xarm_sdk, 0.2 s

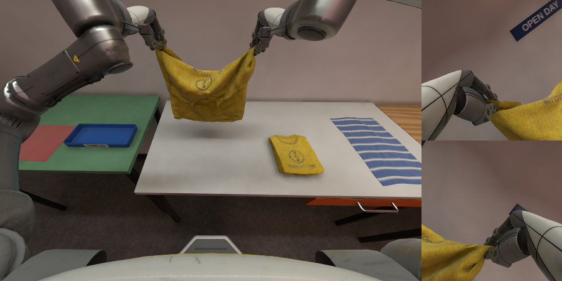R 655 -144 1280, 50 8 -86, 85 15 50, 0, tips 18 45 134, 27 57 137, 5 48 134, -11 51 132. L 657 166 1283, 49 -9 -87, -85 15 -50, 0, tips 20 -57 129, 28 -62 136, 6 -58 134, -11 -53 132. Base. Head 0 50. Camera 133 0 1450, 64 0 -77, 0 -100 0
right.set_servo_cartesian([654.6, -144.1, 1280.1, 149.9, 0.1, 99.7])
right.set_gripper_position(0)
right.move_thumb(17.6, 44.8, 134.2)
right.move_index(26.6, 57.3, 136.7)
right.move_middle(5.3, 48.4, 134.0)
right.move_ring(-10.9, 51.4, 131.6)
left.set_servo_cartesian([656.8, 165.7, 1282.7, -150.2, -0.3, -100.2])
left.set_gripper_position(0)
left.move_thumb(20.0, -56.7, 129.0)
left.move_index(27.7, -62.0, 136.3)
left.move_middle(5.7, -57.7, 134.4)
left.move_ring(-11.1, -53.4, 131.5)
base.move(0.0, 0.0, 0.0)
head.move(0.1, 50.1)

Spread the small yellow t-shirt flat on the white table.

right.set_gripper_position(4)
right.move_thumb(23.3, 85.6, 110.1)
right.move_index(17.8, 28.7, 122.2)
right.move_middle(5.4, 38.1, 127.6)
right.move_ring(-11.0, 51.6, 131.5)
left.set_servo_cartesian([656.8, 165.6, 1282.8, -150.2, -0.3, -100.2])
left.move_thumb(22.0, -81.6, 112.9)
left.move_index(20.0, -35.8, 123.9)
left.move_middle(5.6, -46.1, 128.3)
left.move_ring(-11.1, -53.3, 131.5)
base.move(0.0, 0.1, 0.0)
